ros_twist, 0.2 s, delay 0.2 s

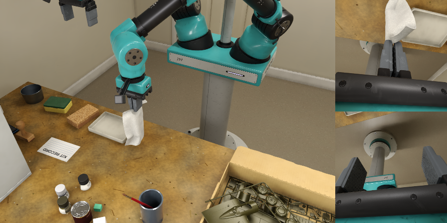R 621 -295 377, 0 0 -100, 0 -100 0, 94. L 716 -27 178, -1 0 -100, 5 -100 0, 2. Camera 1291 421 729, -68 -39 -63, -49 87 -1

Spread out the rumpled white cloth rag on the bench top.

right_twist: {linear: {x: 0.000, y: 0.000, z: 0.000}, angular: {x: 0.00, y: 0.00, z: 0.00}}
right_gripper: {position: 0.094}
left_twist: {linear: {x: -0.006, y: 0.072, z: -0.123}, angular: {x: 0.00, y: 0.00, z: 0.00}}
left_gripper: {position: 0.002}
